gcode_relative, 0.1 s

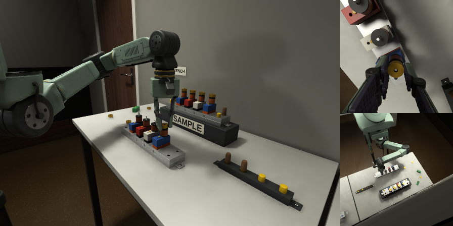R 583 -145 967, 0 0 -100, 88 -47 0, 24. Base. Camera 249 -551 1175, 63 71 -32, 75 -66 1

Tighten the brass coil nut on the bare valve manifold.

G91 G1 X0.0 Y0.0 Z0.0 A0.0 B0.0 C-12.5 S12.9
